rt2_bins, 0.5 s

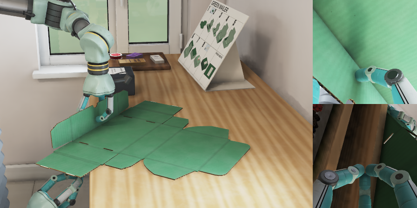R 436 -163 721, 72 61 35, -26 -23 94, 3, tips 0 -9 147, 8 5 147, -8 5 147. L 507 32 804, 0 0 -100, 78 -63 0, 44, tips 0 -8 135, 33 -23 150, -36 -20 148. Base. Camera 495 -1341 1355, 12 93 -34, 99 -13 0

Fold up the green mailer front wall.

0 128 128 128 128 128 128 250 128 128 128 128 128 128 128 128 128 124 133 127 128 128 86 180 128 128 128 128 128 128 127 129 127 128 128 128
